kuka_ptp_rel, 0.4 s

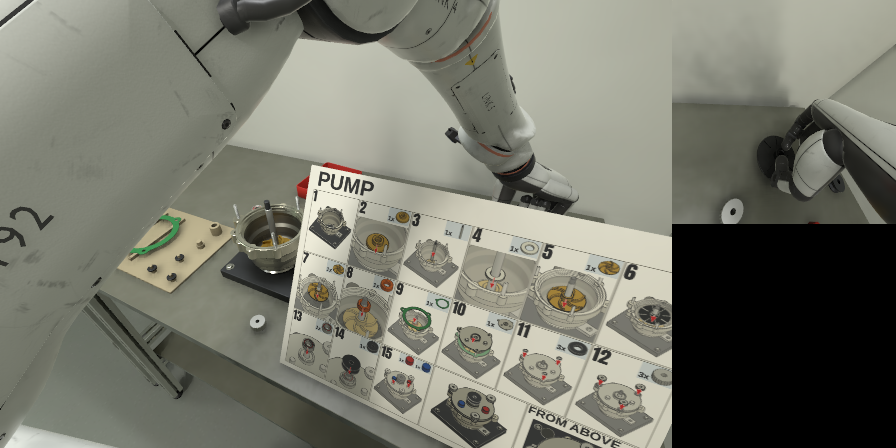R joints 33 54 73 -56 27 62, 708 -478 879, 3 -5 -100, 50 -87 6, 5, tips 25 46 155, 26 81 157, 9 63 89, -14 60 80, -31 59 72. Torso joints 586. Camera 136 -216 1321, 76 17 -63, 18 -98 -5

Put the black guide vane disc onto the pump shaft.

PTP_REL {A1 -0.01, A2 -0.80, A3 0.10, A4 1.06, A5 0.54, A6 -1.45}
GRIP(0.5)
